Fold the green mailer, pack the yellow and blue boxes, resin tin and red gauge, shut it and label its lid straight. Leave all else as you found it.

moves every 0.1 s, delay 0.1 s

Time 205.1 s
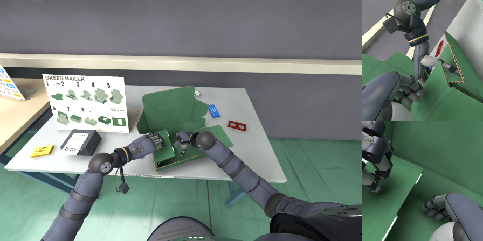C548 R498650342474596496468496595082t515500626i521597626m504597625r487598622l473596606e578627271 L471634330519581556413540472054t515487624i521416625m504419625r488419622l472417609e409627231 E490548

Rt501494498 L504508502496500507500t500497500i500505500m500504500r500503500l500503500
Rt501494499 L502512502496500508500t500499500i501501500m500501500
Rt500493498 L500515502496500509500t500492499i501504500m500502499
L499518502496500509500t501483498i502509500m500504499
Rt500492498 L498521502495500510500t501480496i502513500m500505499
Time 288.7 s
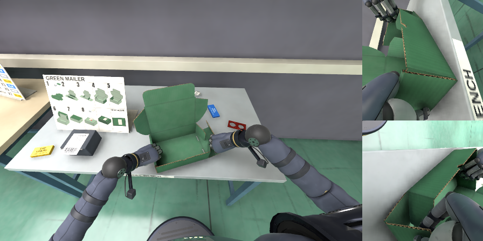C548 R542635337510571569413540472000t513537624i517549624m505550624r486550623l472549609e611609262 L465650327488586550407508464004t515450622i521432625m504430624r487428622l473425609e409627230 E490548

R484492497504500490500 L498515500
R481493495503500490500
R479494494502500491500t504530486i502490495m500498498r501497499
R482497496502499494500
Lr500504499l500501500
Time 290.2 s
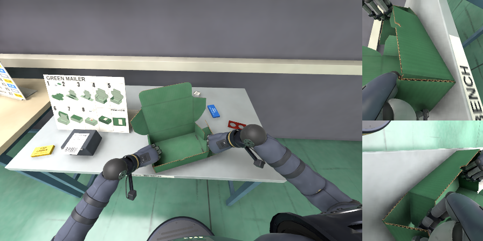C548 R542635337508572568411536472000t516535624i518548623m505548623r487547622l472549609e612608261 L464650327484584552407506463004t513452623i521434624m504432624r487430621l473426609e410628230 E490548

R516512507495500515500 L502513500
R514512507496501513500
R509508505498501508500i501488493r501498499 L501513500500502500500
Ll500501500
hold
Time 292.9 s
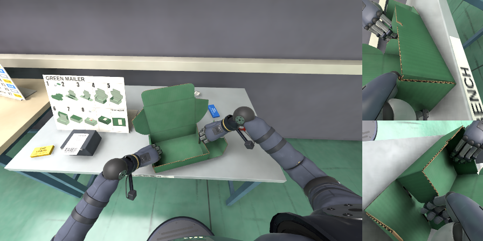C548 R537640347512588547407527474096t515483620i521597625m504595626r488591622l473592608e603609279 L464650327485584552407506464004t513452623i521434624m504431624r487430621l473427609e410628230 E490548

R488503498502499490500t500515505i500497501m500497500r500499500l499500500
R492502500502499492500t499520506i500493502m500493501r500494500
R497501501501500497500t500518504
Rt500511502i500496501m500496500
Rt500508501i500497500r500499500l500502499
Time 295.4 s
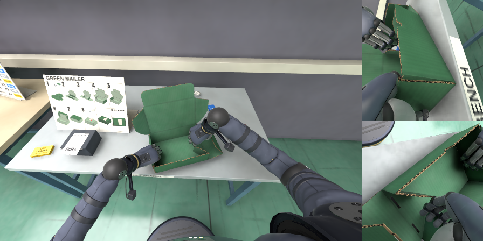C548 R524635344538575554421557477070t515502624i521587625m504586626r487581622l473583609e589611291 L464650327485584552407506464004t513452622i521434624m504431624r487429621l473427609e410628230 E490548

R483497497503500489500
R483497497503500491500t500501500i500502500m500503500r500508500l500503500
R486497497502500493500t500495500i500507500m500509500r501514499l500512498
R492499499t500495500r501515500
Rr500507500
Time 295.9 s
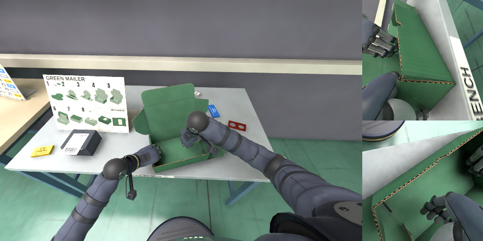C548 R519633342547568557429567480078t515500624i521593626m504593626r488594621l472594607e579611297 L465650327486584552407506464004t513452622i521434624m504431624r487429621l473427609e410628230 E490548

Rr500501500l500502499
hold
Rr500499500
hold
hold
R502499503498501503500t500508500i500493500m500493500r500492500l500492502
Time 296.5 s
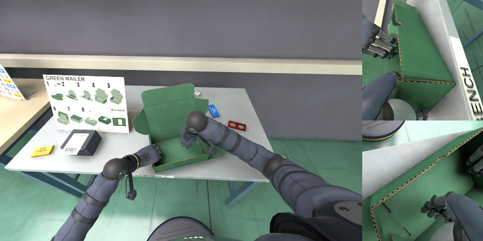C548 R518633342547568557429567479080t515499624i521594625m504594626r488595621l473594608e579611297 L464650327485584552407506464004t513452622i521434624m504431624r487429621l473427609e410628230 E490548

R504497505496502506500t500513500i500488500m500488500r500488500l500487502e504502496
R507494508494503510500t500512500i500488500m500488500r500488500l499488501
R509492509492504513500t500511500i500488500m500488500r500488500l499493499
R511492510491504514500t500511500i500488500m500488500r500488500l499493499
R513493510491504514500t500510500i500488500m500487500r500488500l500490500
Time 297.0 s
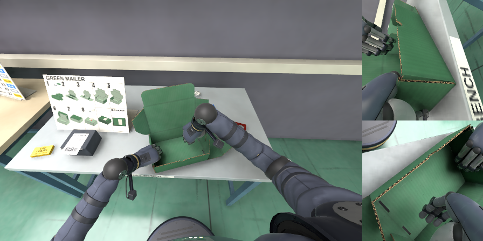C548 R521630344537580547417552477049t515514624i521578626m504578626r488579622l472578610e584611295 L464650327486584552407506464004t513452622i521434624m504431624r487429621l473427609e410628230 E490548

R517494511491504513500t500510500i500487500m500487500r500488500l500489500 L499512500
R521496513490503513500t500510500i500492500m500492500r500489500l500495500
R522497514490502514500t500510500i500494500m500494500r500495500l500495500
R523498513489502513500t500503499i500496499m500497499r500497500
R523502513489502513500t501511496i500491497m500494498
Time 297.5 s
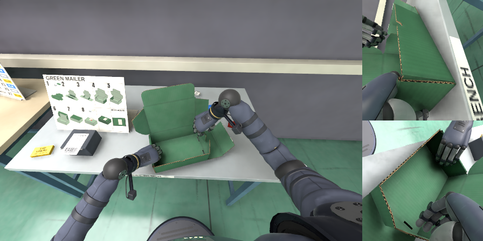C548 R531628349516594529406524475018t515530624i521563626m504563626r488563622l472566610e591609292 L464650327485584552407506464004t513452622i521434624m504431624r487429621l473427609e410628230 E490548

R523508512490502513500t500502499i500498499m500499499
R521516510491501512500t501509498i500496499m500498499
R518522509492501510500t501514496i499494499m500497499
R510529506495501506500t502517494i499492497m500495498e497508493
R503533503498500503500t499493502i500504501m500502501e494510492
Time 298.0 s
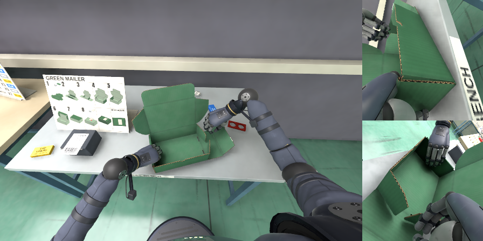C548 R541635354495599513403498476000t516543620i520554623m504558624r488562622l472564610e593611288 L464650327485584552407506464004t513452622i521434624m504431624r487429621l473427609e410628230 E490548

R500529501t499488504i501507502
R499521501
R496513499m500502501
R491507499t500498501
R486504498
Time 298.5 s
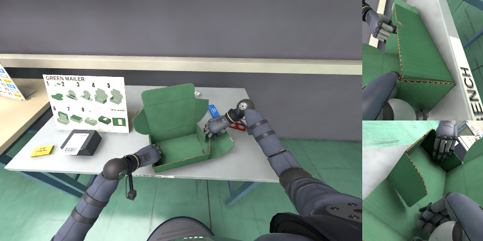C548 R540646353494599512403497476013t515533624i521561625m504561625r488562622l472564610e591614285 L464650327485584552407506464004t513452622i521434624m504431624r487429621l473427609e410628230 E490548

R481502497
R478501496
R478501496
R479501496
R479501495
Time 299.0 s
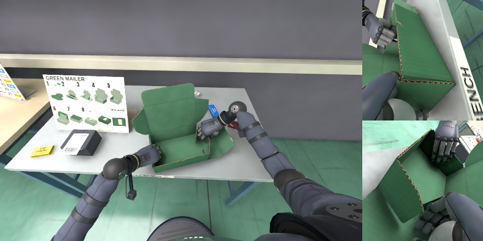C548 R529647351494599512403497476014t515532624i521561625m504561625r488562622l472564610e587616286 L464650327486584552407506464004t513452622i521434624m504431624r487429621l473427609e410628230 E490548

R481501497
R483501497
R486500498
R488501499
R491501500l500500499
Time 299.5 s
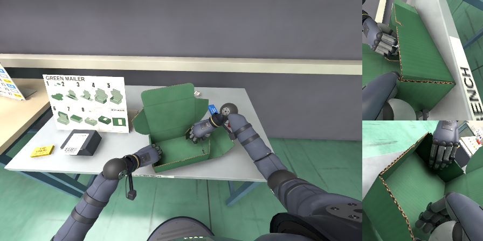C548 R521647349494599512403497476014t515532624i521561625m504561625r488562622l473564610e583618286 L464650327486584552407506464004t513452622i521434624m504431624r487429621l473427609e410628230 E490548

R494501500
hold
hold
hold
R505501503
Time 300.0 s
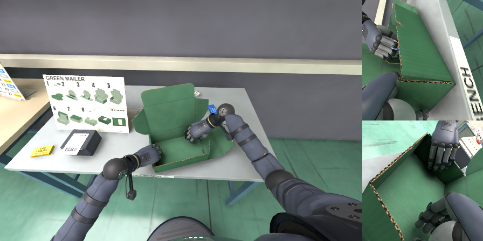C548 R519647348494599512403497476014t515532624i521561625m504561625r488562622l473564608e582618286 L464650327486584552407506464004t513452622i521434624m504431624r487429621l473427609e410628230 E490548

R512501505499499500500l499501501
R519501506
R524500507
R526499507
R527499506500499500500l500499500
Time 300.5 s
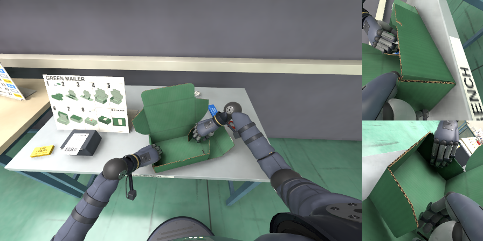C548 R530647351493599512403496475014t515532624i521561625m504561625r488562622l472565609e587616286 L464650327485584552407506464004t513452622i521434624m504431624r487429621l473427609e410628230 E490548

R527499505
R525498502
R521497495
R516495487e512501486
R511494481
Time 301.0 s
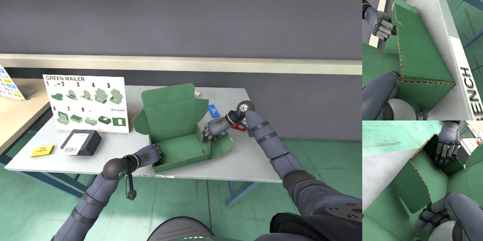C548 R542644348493599512403496474014t515532624i521561625m504561625r488562622l472564609e595614282 L465650327486584552407506464004t513451622i521434624m504431624r487429621l473427609e410628229 E490548

R507495478
R503496480
R499497484 Lr501505499
R498499492
R498501498
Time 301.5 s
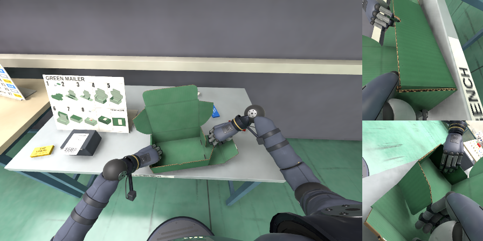C548 R544642339493599512403497474014t515532624i521560625m504561625r488562622l472564609e600614275 L465650327486583553407507465004t512452622i521435623m504430624r487427621l473426609e410628229 E490548

Ri500502501
Ri500503501
R498501501
R498501505
R498501509
R499500512
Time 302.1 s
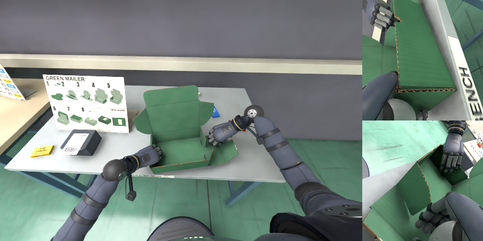C548 R544642341493599511403496474015t515532624i521563626m504561625r488562622l472564609e599614276 L465651327486583554407507465004t511452622i521435623m504430624r488427621l473425609e410628229 E490548

R501498513i500499500
R502494512i500499499
R502491511
R502485507
R501480503
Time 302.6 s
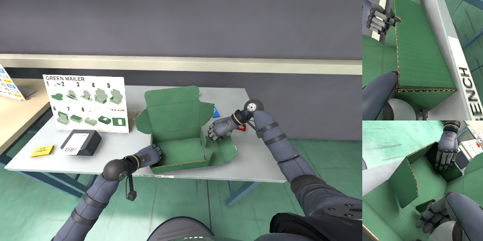C548 R545638346493599512403496474014t515532624i521562625m504561625r488562622l472564609e598612281 L465651327486583554407506465004t511452622i521435623m504430624r488427621l473425609e410628229 E490548

R501477496
R501479492
R500488494
hold
hold
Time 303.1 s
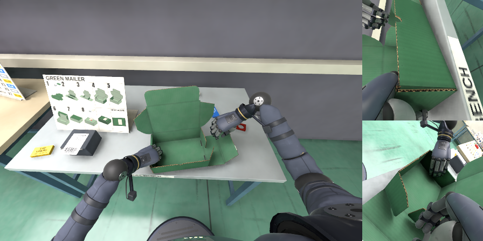C548 R545629343493599512403497474015t515532624i521562625m504561625r488562622l472564609e600610281 L465651327485583554407506465004t511452622i521435623m504430624r488427621l473425609e410628229 E490548

R500501502
R500501501
R502501495500503502500 L498511500498499502500
R504501488500505505500
R506501479500507509500 L498511500498500503500r500504499
R507501474499509511500e508512457 L498511500498500503500
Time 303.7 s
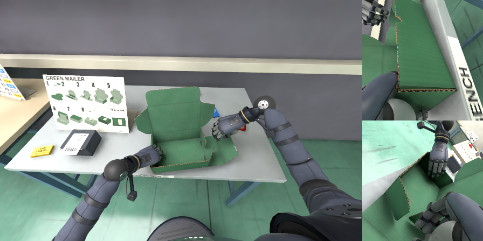C548 R547629337487598513402489481015t515532624i521562625m504561625r488562622l472564609e604612272 L465650327484583554406504465004t511452622i521435623m504430624r488427621l473425609e410628229 E490548

R507507475499508513500 L498511500498499503500
R505514479499505513500 L498511501498499503500
R502522487498502510500
R500527494499501506500
R499525499
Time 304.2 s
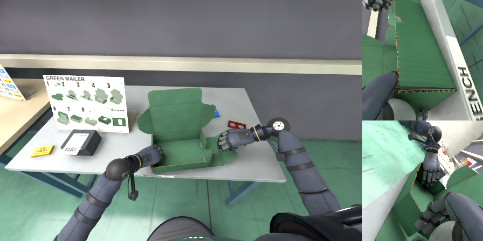C548 R549637327468594513405470490015t515532624i521562625m504561625r488562622l472564609e602618254 L465650327481583553407502465004t511452622i521435623m504430624r487427621l473425609e411628230 E490548

R498519500499500500500
R492511501498499499500
R486506501497499497500
R482502500497499496500
R479500499499499496500
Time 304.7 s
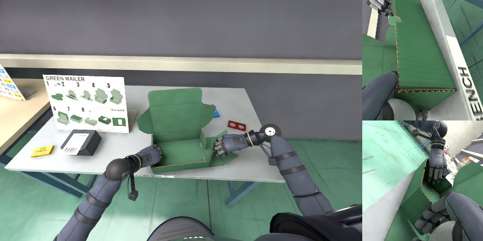C548 R544643327471595510405472490015t515532624i521562625m504561625r488562622l472564609e600620255 L465650327481583553407502465004t511452622i521435623m504430624r487427621l473425609e411628230 E490548

R478499499501500495500
R477499499501500493500
R477499498501500493500
R477499498501500493500
R478500499501500493500
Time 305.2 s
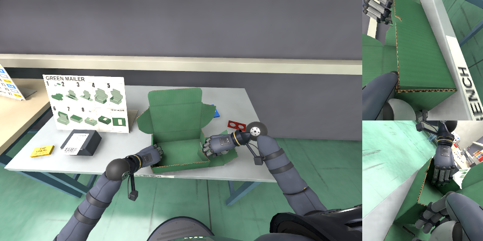C548 R532642325483598511402484489014t515532624i521561625m504561625r488562622l472564609e597621259 L465650327481583553407502465004t511452622i521435623m504430624r487427621l473425609e411628230 E490548

R480500499500500494500
R482500499500500495500
R485499500501500495500i500501501
R490500500e492504505
R493500500e493503501
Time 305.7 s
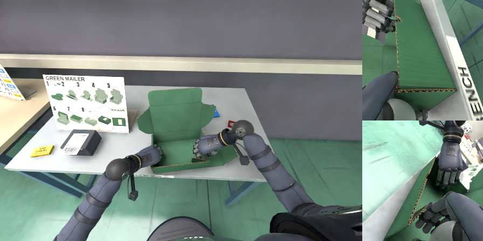C548 R524642324492599513401493489014t515532624i521562626m504561625r488562622l472564609e593622264 L465650327481583553407502465004t511452622i521435623m504430624r487427621l473425609e411628230 E490548

R496501500499500500500
hold
hold
hold
R508499503502500502500i501500500
R518496503505501504500
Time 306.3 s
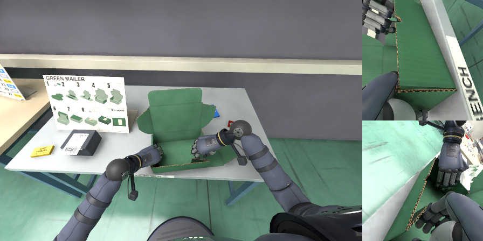C548 R523642324491599512401493489015t515532624i521562626m504561625r488562622l472564609e593623263 L465651327481583553407502465004t511451622i521435623m504430624r487427621l473425609e411628230 E490548

R527490503507501506500
R531487504509502508500
R520492503
R506498502502500502500i499500500
hold
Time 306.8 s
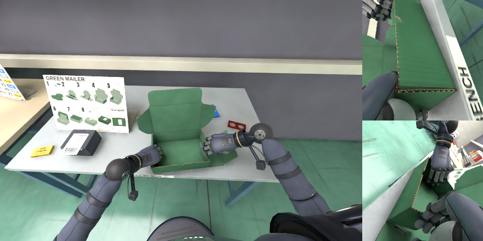C548 R535637326482595524402484490014t515532624i521561626m504561625r488562622l472564609e600620254 L465651327481583553407502464004t511452622i521435623m504430624r487427621l473425609e411628230 E490548

R499501502
hold
hold
R513491501504502505500t500492500i500508500m500508500r500508500l500508500e503500486
R526481501509503510500t500485500i500515500m500513500r500513500l500511500e507498472
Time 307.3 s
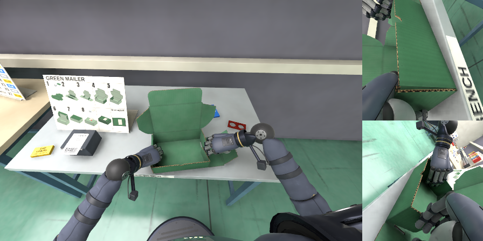C548 R537635326479594527402481490018t515530624i521563626m504563625r488564622l472566610e601619252 L465650327482583553406502465004t511452622i521435623m504430624r487427621l473425609e411628230 E490548

R532477501511503512500t500487500m500513500r500513500l500511500e506497469
R532478502511503512500l500508500
R532486501510504512500
R533494498510505513500
R534501496510505513500
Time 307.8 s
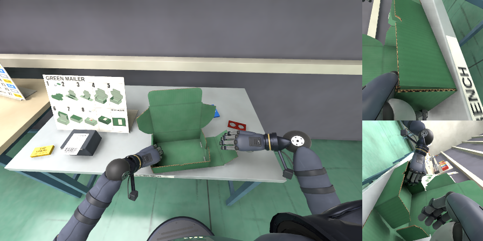C548 R555625326461579547409461491044t515518624i521576626m504576625r488577622l472578610e600619235 L465650327481583553407502465004t511452622i521435623m504430624r487427621l473425609e411628230 E490548

R533506496509505512500
R526513497507505510500
R516520497505504507500
R505522499
R498520500500500501500
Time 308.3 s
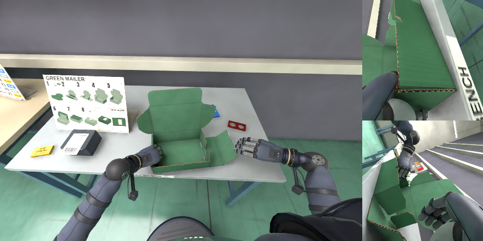C548 R566632323453566559415447492044t515518624i521576626m504576625r488577622l472578610e592622226 L465651327481583553407502465004t511451622i521435623m504430624r487427621l473425609e411628230 E490548

R496512501
hold
R499501501
hold
R500501502
R498503505495497500500
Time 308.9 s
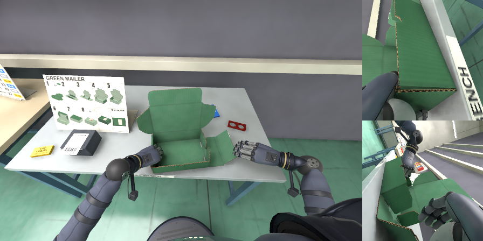C548 R565635323452566558416447491044t515517624i521576626m504576625r488577622l472578610e591623226 L465651327481583553407502464004t511451622i521435623m504430624r487427621l473425609e411628230 E490548

R496506507491494499500
R496507509489494499500
R496507509489494500500
R494508509491495500500
R493509508494496500500
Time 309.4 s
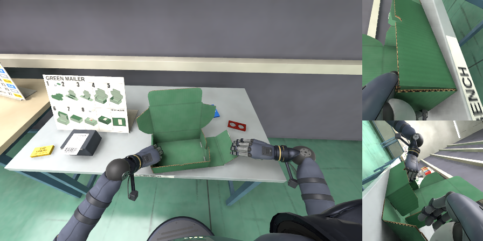C548 R563639326448575541416446492044t515517624i521576626m504576625r488577622l472578610e597621236 L465651327481583553407502465004t511452622i521435623m504430624r487427621l473425609e411628230 E490548

R491511508497498500500
R490511507
R493508505
hold
hold
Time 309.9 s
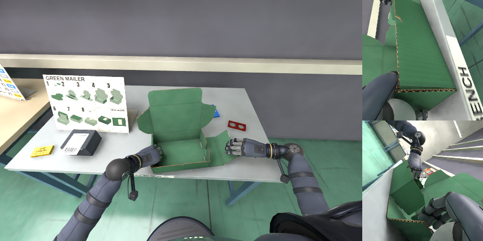C548 R559643328447576538417446492044t515517624i521576626m504576625r488577622l472578610e596622239 L465651327481583553407502464004t511452622i521435623m504430624r487427621l473425609e411628230 E490548

hold
Rt500506500i500494500m500495500r500495500l500496500
hold
Rt500506500i500493500m500495500r500495500
Rt500505500i500493500m500495500r500495500l500496500
Rt500504500i500493500m500495500r500495500l500496500
Rt500504500i500493500m500495500r500495500l500496500
